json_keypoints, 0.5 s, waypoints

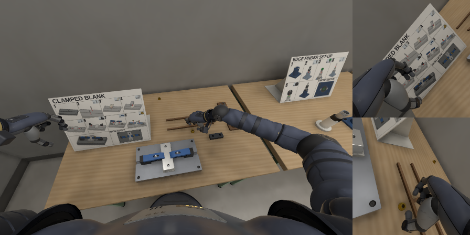R 515 -108 52, -1 0 -100, 60 80 0, 23, tips 16 20 107, 17 73 107, 6 44 74, -10 41 66, -22 39 60. L 352 429 273, 0 0 -100, -98 18 0, 49, tips 15 -15 124, 24 -78 125, 6 -79 125, -10 -40 66, -21 -39 60. Base. Camera 124 -1 679, 59 -1 -80, -1 -100 0
{"right": {"points": [515.5, -107.8, 171.6, 501.7, -125.3, 51.7, 527.8, -90.7, 51.5], "thumb": [16.3, 19.9, 107.3], "index": [16.8, 73.0, 107.0], "middle": [6.0, 43.6, 74.4], "ring": [-10.3, 40.6, 65.6], "little": [-21.6, 38.8, 59.6]}, "left": {"points": [351.4, 429.8, 392.5, 317.8, 435.5, 272.5, 385.6, 423.4, 272.6], "thumb": [14.9, -14.5, 124.4], "index": [23.5, -78.2, 125.4], "middle": [6.4, -78.6, 125.1], "ring": [-9.7, -40.4, 66.1], "little": [-21.4, -38.8, 59.5]}, "base": [0.0, 0.0, 0.000]}

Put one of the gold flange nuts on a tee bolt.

{"right": {"points": [516.9, -108.9, 164.2, 505.8, -124.8, 44.1, 528.8, -93.2, 44.2], "thumb": [16.3, 22.6, 106.9], "index": [16.9, 70.5, 107.8], "middle": [6.0, 43.5, 74.6], "ring": [-10.2, 39.9, 66.7], "little": [-21.1, 39.7, 59.4]}, "left": {"points": [351.0, 429.9, 392.6, 317.2, 435.6, 272.6, 385.1, 423.3, 272.7], "thumb": [15.0, -14.6, 124.4], "index": [23.4, -78.1, 125.3], "middle": [6.4, -78.4, 125.0], "ring": [-9.7, -40.6, 65.6], "little": [-21.2, -38.6, 59.7]}}
